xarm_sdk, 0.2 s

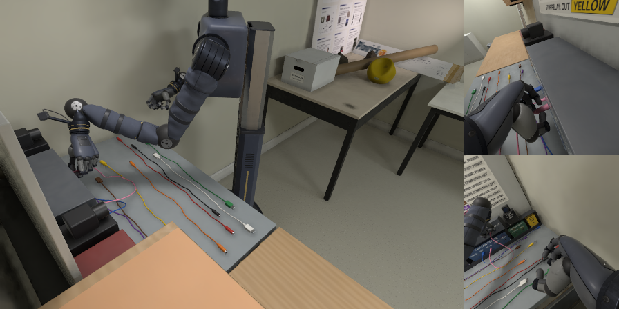R 319 -84 161, 0 87 -50, 100 1 0, 13, tips 17 27 107, 17 67 108, 6 43 74, -10 40 66, -21 39 59. L 509 384 155, 29 28 -91, 69 -73 0, 7, tips 17 -31 106, 18 -63 108, 7 -43 74, -10 -41 65, -21 -39 59. Base. Camera 58 1108 786, -7 -80 -59, -100 4 6
right.set_servo_cartesian([318.9, -84.1, 161.0, 179.8, -59.9, 90.5])
right.set_gripper_position(118)
right.move_thumb(16.8, 26.9, 106.7)
right.move_index(17.3, 67.3, 108.0)
right.move_middle(6.4, 43.2, 74.0)
right.move_ring(-9.8, 40.2, 65.8)
right.move_little(-21.0, 38.7, 59.3)
left.set_servo_cartesian([509.2, 384.4, 155.3, -179.8, -23.9, 43.3])
left.set_gripper_position(63)
left.move_thumb(17.3, -31.1, 106.1)
left.move_index(17.7, -63.0, 107.5)
left.move_middle(6.6, -43.4, 73.7)
left.move_ring(-10.4, -40.8, 64.9)
left.move_little(-21.5, -38.5, 59.3)
base.move(0.0, 0.0, 0.0)

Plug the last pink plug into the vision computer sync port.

right.move_index(17.7, 67.8, 108.1)
right.move_middle(6.4, 43.8, 73.5)
right.move_ring(-9.8, 40.1, 65.8)
right.move_little(-20.7, 38.7, 59.3)
left.set_servo_cartesian([509.3, 384.5, 155.4, -179.8, -23.9, 43.3])
left.set_gripper_position(7)
left.move_thumb(17.3, -36.1, 106.1)
left.move_index(17.8, -59.0, 107.5)
left.move_middle(6.5, -43.9, 73.4)
left.move_ring(-10.4, -39.8, 66.4)
left.move_little(-21.3, -38.6, 59.8)
